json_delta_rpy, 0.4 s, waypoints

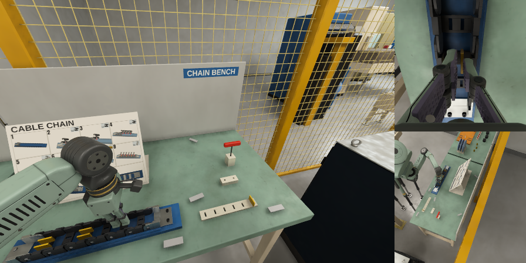R 537 104 57, 0 0 -100, 100 -9 0, 8. Base. Head -20 31. Camera 240 -31 502, 80 -29 -52, -34 -94 0

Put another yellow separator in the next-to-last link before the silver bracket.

{"arm": {"position": {"x": -2.2, "y": -15.0, "z": 21.8}, "rotation": {"roll": 0.0, "pitch": 0.0, "yaw": 3.0}}}
